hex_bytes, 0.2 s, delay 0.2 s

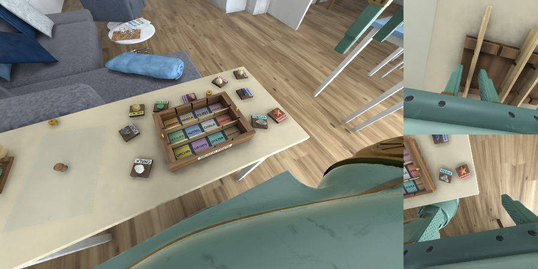R 338 142 311, 0 100 0, 92 0 40, 110. L -625 395 97, 0 100 1, -94 0 -34, 30. Base. Camera 1227, 0 86 50, 100 0 0

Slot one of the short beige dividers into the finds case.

800800800800800800000800800800800800800B94800800800
